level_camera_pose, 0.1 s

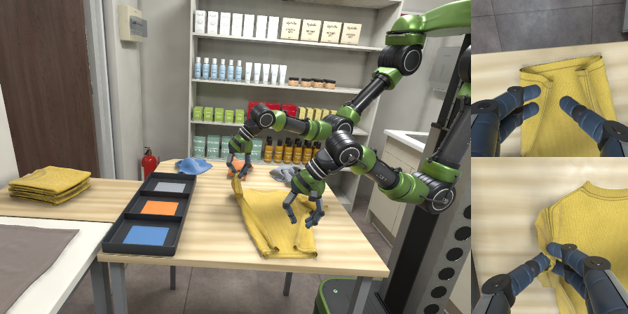R 43 420 982, 0 100 0, 99 0 15, 0, tips 0 -6 146, 12 5 148, -12 6 147. L 220 423 684, 0 100 0, -99 0 17, 22, tips 0 21 145, 12 -19 147, -12 -19 146. Base. Camera 534, 3 34 94, 100 -8 0
R511605496500600500599500515000t500500500i500500500m500500500 L555606421500600500401500517022t500500500i500500500m500500500 B500500500

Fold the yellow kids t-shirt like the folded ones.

R510605495500600500599500515000t500526485i500476487m500479489
